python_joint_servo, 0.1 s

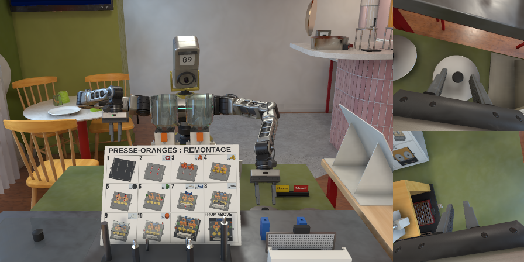R joints 129 75 -104 125 99 -93 49, 378 -300 221, 30 0 -96, 0 -100 0, 22. L joints 98 40 -117 61 92 -42 24, 677 337 66, 57 0 -82, -1 -100 0, 49. Torso joints 234. Base. Camera 1909 116 762, -95 -3 -31, -3 100 -2
right.servo_j([2.247, 1.310, -1.809, 2.177, 1.721, -1.620, 0.859])
right.gripper.move(0.022)
left.servo_j([1.705, 0.705, -2.036, 1.068, 1.601, -0.726, 0.427])
left.gripper.move(0.049)
torso.move(0.234)
base.move(0.000, 0.000, 0.000)

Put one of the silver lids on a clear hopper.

left.servo_j([1.707, 0.704, -2.040, 1.070, 1.593, -0.724, 0.438])
